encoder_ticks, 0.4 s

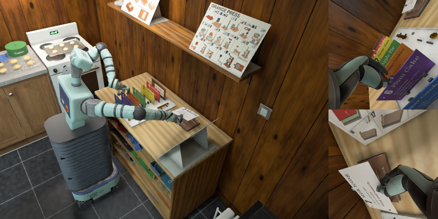R joints 90 71 -113 71 142 -14 141, 692 -411 95, 91 39 -15, -7 -21 -98, 0, tips 13 34 104, 18 42 105, 3 43 105. L joints 133 27 -109 120 100 -91 148, 425 7 160, 8 21 -97, -100 -4 -9, 11, tips 13 -28 104, 18 -51 105, 4 -51 105. Torso joints 214. Base. Camera -251 -1481 1391, 44 62 -65, 83 -56 3
3072,2861,767,2852,3667,1892,3658,0,13,34,104,18,42,105,3,43,105,3558,2360,802,3414,3184,1010,3734,11,13,-28,104,18,-51,105,4,-51,105,214,0,0,2048

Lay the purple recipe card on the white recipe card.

3047,2861,800,2842,3680,1880,3643,0,17,55,94,16,28,98,4,37,101,3552,2358,798,3413,3175,1012,3737,11,13,-27,105,19,-52,106,4,-51,105,214,0,0,2048
